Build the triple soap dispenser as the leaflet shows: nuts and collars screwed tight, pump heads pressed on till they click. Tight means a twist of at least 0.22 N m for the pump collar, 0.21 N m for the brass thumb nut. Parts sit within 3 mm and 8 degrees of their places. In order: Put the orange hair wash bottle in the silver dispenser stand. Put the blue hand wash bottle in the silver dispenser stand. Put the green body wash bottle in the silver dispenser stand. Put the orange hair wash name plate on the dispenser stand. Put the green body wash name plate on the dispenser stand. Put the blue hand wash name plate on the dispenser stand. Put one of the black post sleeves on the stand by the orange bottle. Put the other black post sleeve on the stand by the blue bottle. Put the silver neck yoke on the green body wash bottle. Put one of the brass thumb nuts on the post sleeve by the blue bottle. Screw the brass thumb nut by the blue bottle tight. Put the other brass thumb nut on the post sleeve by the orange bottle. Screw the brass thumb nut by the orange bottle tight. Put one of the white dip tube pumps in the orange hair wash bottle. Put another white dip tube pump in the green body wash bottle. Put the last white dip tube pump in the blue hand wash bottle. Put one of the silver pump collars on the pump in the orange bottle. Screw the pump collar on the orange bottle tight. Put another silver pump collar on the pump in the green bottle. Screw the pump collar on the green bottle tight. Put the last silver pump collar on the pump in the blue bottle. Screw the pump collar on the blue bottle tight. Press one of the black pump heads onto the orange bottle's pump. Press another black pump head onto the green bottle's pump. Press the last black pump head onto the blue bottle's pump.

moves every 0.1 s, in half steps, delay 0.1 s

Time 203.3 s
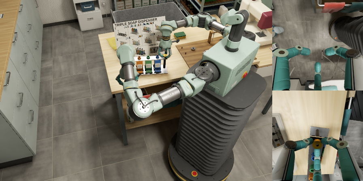C548 R540777583500600500477500403026t500478645i519509645m482509645e606721608 L480732463500600500573500568044t500530632i526485633m474485633e496706403

R504496501500354502500
R504496499500354502500i498499499
R504496499500354500500
R502496502500352500500i498498499
R502496500500352500500i498497499
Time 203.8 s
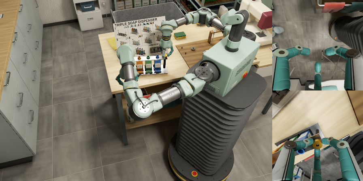C548 R540777583500600500568500427026t500478645i519510645m482509645e606713609 L480732463500600500573500568044t500530632i526485633m474485633e496706403

R502498500500352500500
R502498500500354500500i498497499
R502498502500354500500m501500500
R502496502498354500500e496482497
R502496502498352500500i498496498
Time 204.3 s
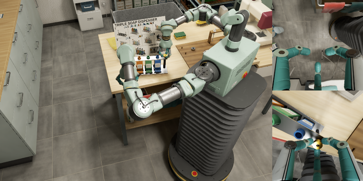C548 R540777584500600500599500517026t500478645i519509645m481509645e605706608 L480732463500600500573500568044t500530632i526485633m474485633e496706403

R504496499498352500500m502499500
R504496499500352502500i498498499
R504496499500354502500i498498499
R504496499500354500500m504500499
R504496499500354500500
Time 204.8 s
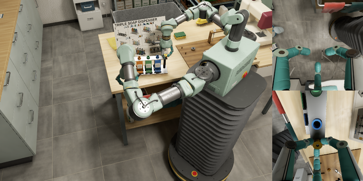C548 R540777584500600500539500592025t500478645i518508644m481508646e605702607 L480732463500600500573500568044t500530632i526485633m474485633e496705403

R502496500500356500500m504500499
R502496498500368500500m504500499
R502496498500388500500i497498499
R504496498500424500500m504499498
hold
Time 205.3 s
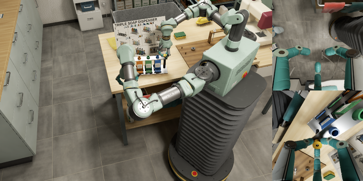C548 R540777584500600500454500589024t500478645i517507644m482509646e604698606 L480732463500600500573500568044t500530632i526485633m474485633e496705403

R504498499498482500500
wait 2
Ri498499500
Rt500499501i498501500m504501499
Rt500505499i492497497m510497496
R504496499t500510496i485493492m516493492
R504498499502502500500t500512495i484492491m518491491
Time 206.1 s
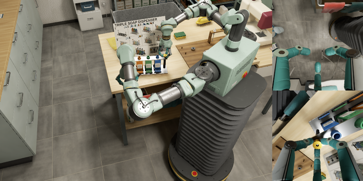C548 R540777584500600499443501582024t500479645i517509645m482509645e604697606 L480732463500600500573500568044t500530632i526485633m474485633e496705403

R504496499502506500500t500513494i480490489m521490488
R504496499502530500500t500516492i477488485m524488485
R504496499500560500500t500517491i475487484m526487483
R504498499500596502500
R504498499500624502500
